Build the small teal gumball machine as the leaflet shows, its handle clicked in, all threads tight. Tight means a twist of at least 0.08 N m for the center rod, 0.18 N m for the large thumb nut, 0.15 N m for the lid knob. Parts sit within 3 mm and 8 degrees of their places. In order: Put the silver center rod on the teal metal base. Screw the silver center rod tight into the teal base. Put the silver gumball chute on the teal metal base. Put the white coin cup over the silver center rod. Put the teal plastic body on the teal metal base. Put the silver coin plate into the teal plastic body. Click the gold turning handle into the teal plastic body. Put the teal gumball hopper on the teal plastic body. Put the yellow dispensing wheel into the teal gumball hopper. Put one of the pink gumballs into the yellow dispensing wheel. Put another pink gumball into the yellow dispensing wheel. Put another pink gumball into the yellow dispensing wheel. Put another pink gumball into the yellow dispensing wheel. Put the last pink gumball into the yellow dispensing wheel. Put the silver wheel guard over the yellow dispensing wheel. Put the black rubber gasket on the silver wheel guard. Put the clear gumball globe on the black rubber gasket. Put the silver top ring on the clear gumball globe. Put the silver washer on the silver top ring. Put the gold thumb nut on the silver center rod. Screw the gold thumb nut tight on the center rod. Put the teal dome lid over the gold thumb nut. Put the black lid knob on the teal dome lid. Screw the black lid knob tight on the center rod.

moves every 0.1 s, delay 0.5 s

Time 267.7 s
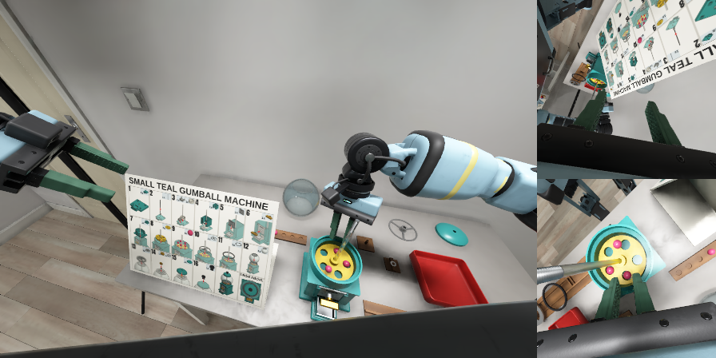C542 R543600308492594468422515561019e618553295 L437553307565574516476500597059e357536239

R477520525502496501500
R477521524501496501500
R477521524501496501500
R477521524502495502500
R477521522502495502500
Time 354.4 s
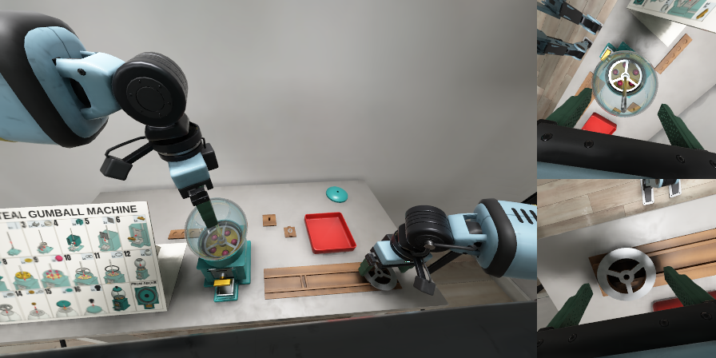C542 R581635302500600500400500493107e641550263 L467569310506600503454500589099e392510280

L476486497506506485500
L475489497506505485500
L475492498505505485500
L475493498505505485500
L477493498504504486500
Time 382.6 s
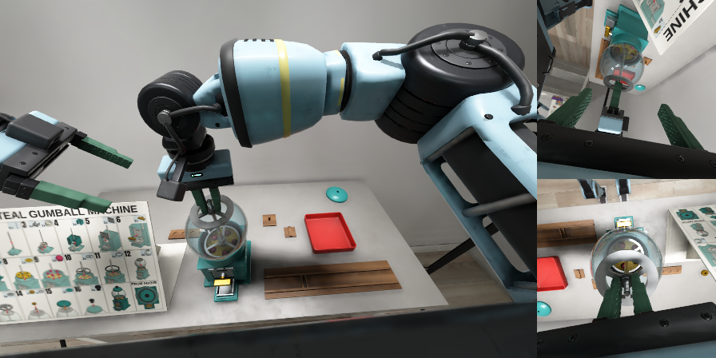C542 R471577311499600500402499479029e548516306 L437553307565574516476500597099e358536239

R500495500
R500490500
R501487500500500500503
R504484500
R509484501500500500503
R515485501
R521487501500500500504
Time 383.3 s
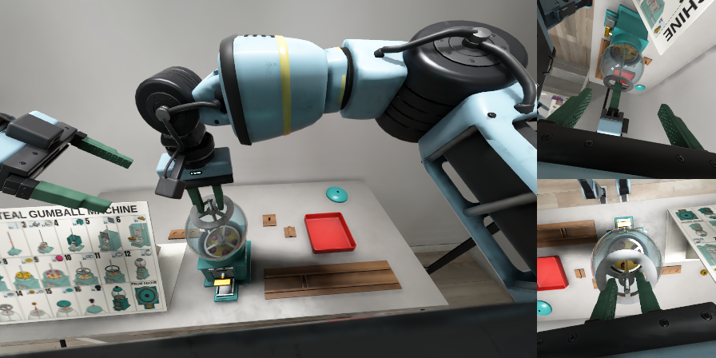C542 R471574311499600500402499479028e548515306 L437553307565574516476500597099e358536239

R528490502
R532495502500500499503e531494499
R535502501500501499500
R536509500
R538515500500502500500
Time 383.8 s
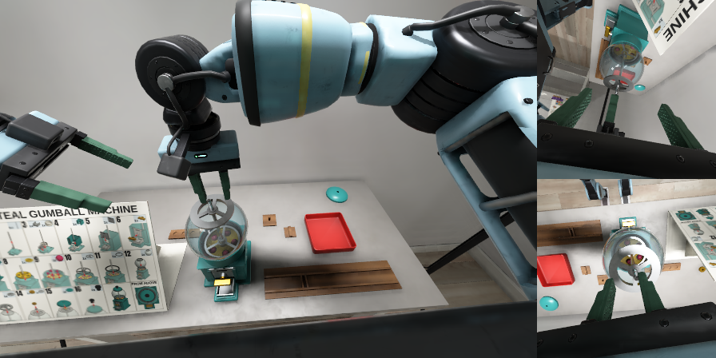C542 R477566311499600500402499479038e555511305 L437553307565574516476500597099e358536239

R539518500500502500504
R540519499e538508496
R540519499500502500500
R540518499
R540521499499502499504
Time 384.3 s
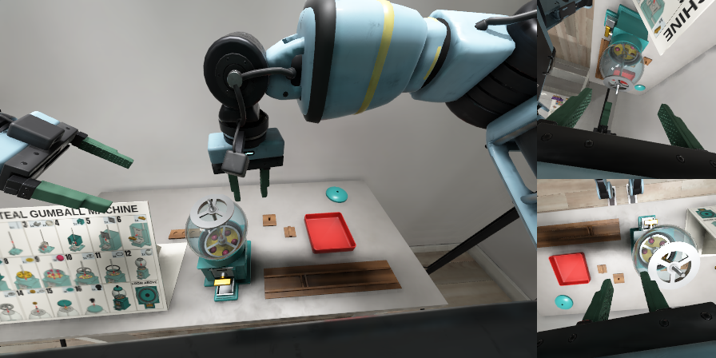C542 R496569312499600500402499481041e574512306 L437554307565574516476500597099e358536239

R540520499499502499500
R539520499500502500500e536511487
R539520499500502500500
R540519499500502499504
R540518499500502499500
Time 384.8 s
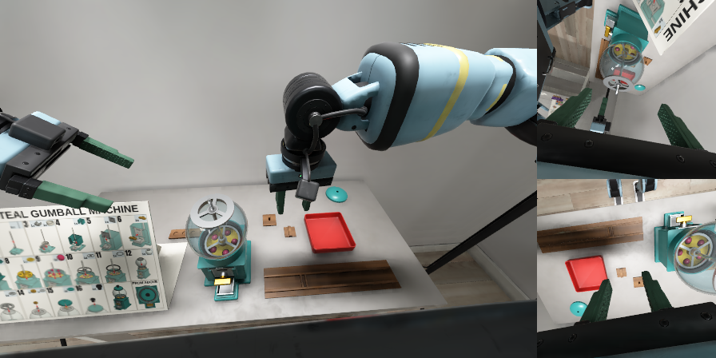C542 R519580311499600500401499484049e595518303 L437554307565574516476500597099e357536239

R540521498500502500500e534516476
R541522498500502500500
R541520499500502500504
R540521498
R539519499500502499500
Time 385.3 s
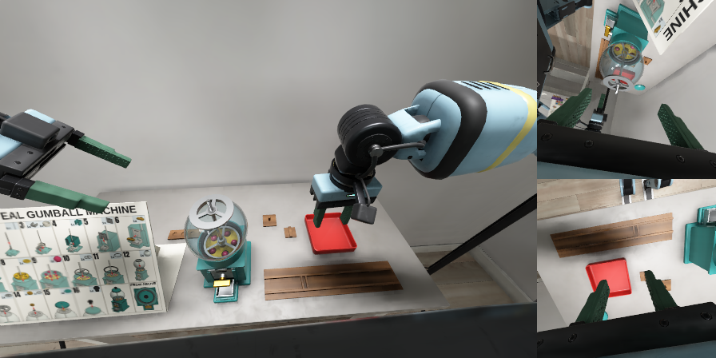C542 R540590310500600500401500488053e615526293 L438552306565574517476500597099e358536239

R535517499
R530514499
R521510499500501500500e511505482
R513507499500501500505
R506503500
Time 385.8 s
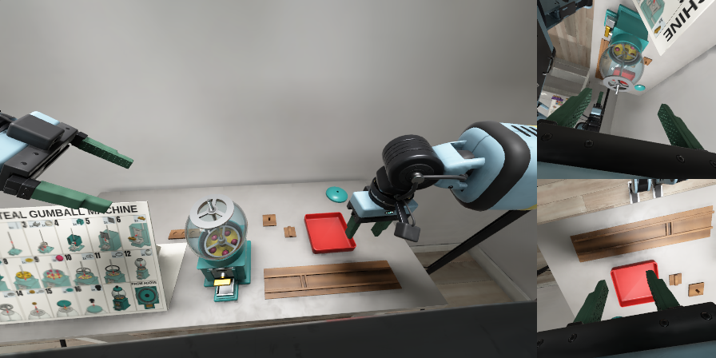C542 R562602309499600500400499491057e632536277 L437553307565574516476500597099e357536239

R502501500500500499497
hold
hold
hold
hold
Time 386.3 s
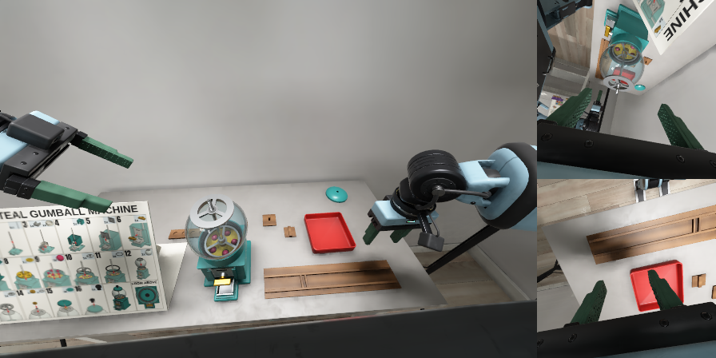C542 R573607309500600500400500493062e638540269 L437553307565574516476500597099e358536239

B500501500
B499503498
B499506495
B498510493
R499500500 B498513491
B497516489
B496519487
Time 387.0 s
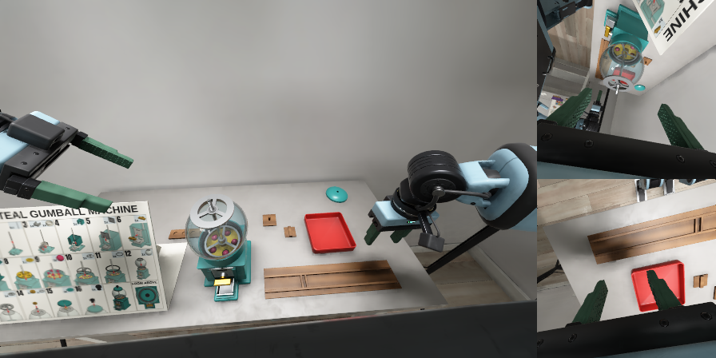C542 R573607309500600500400500493060e637540269 L437553307565574516476500597099e357536239

B496522484
B496524482
B495527481
B494530479
B494532478
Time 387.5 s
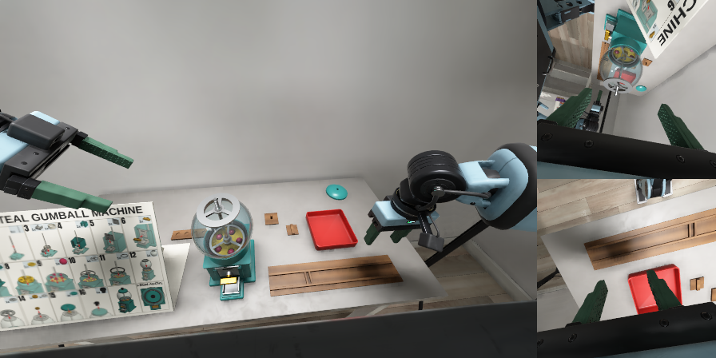C542 R573607309500600500400500493060e638540270 L437553307565574516476500597099e358536238

B494533476
B494535475
B494536475
B493538474
B493538473
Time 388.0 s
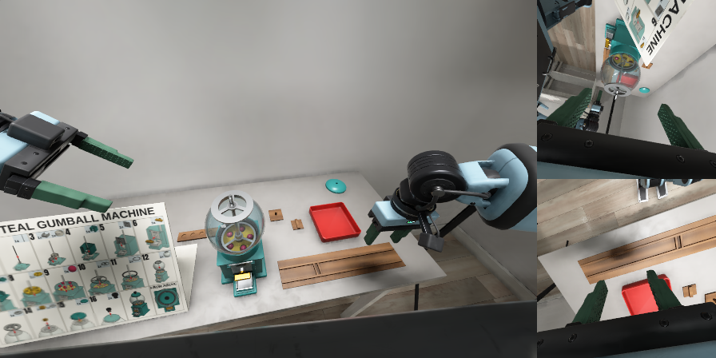C542 R573607309500600500400500493060e639540271 L437553307565574516476500597099e359536238

B493538472
B493538473
B493539473
B493539473
B494538473
